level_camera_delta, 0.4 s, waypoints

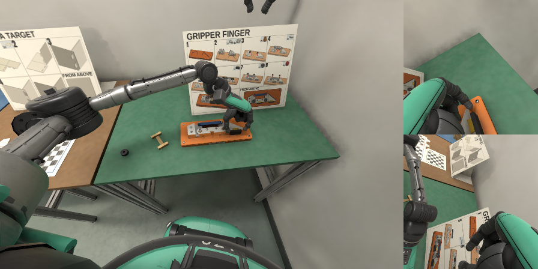R 125 69 413, 0 100 0, -91 0 42, 7, tips 16 31 125, 15 63 125, 6 43 74, -10 41 66, -21 39 59. L 115 370 303, 3 98 -20, -99 1 -11, 30, tips 15 -16 124, 15 -78 126, 6 -44 69, -10 -41 62, -21 -39 56. Base. Camera 422, -2 80 60, 100 2 0

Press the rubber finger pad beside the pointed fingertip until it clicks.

R500500500500500500499t500500500i500500500m500500500r500500499l500500500 L500489500500500500501t500500500i500501500m500500505r500500503l500500503 B500500500
